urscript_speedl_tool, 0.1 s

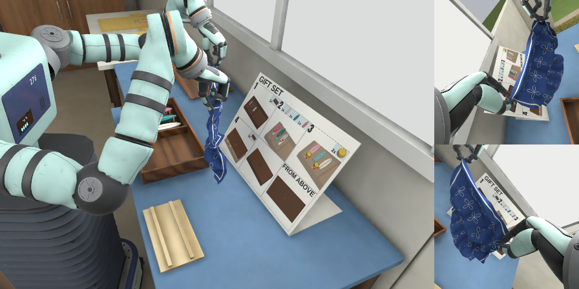R -2 350 582, 0 100 -1, 90 0 43, 0, tips 14 34 103, 15 43 104, 6 38 53. L -1 350 821, 0 100 0, -87 0 50, 0, tips 13 -33 103, 14 -44 104, 5 -38 52. Base. Camera 677, 1 62 79, 100 -2 0

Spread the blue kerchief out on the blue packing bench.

speedl(in_tool([0.068, 0.000, -0.014, 0.00, -0.01, 0.06]), a=5) # right
rq_move(255) # right
set_thumb([0.000, 0.000, 0.000]) # right
set_index([0.000, 0.000, 0.000]) # right
set_middle([0.000, 0.000, 0.000]) # right
speedl(in_tool([-0.050, 0.041, -0.013, 0.02, 0.01, 0.08]), a=5) # left
rq_move(255) # left
set_thumb([0.000, 0.000, 0.000]) # left
set_index([0.000, 0.000, 0.000]) # left
set_middle([0.000, 0.000, 0.000]) # left
set_base([0.000, 0.000, 0.00])
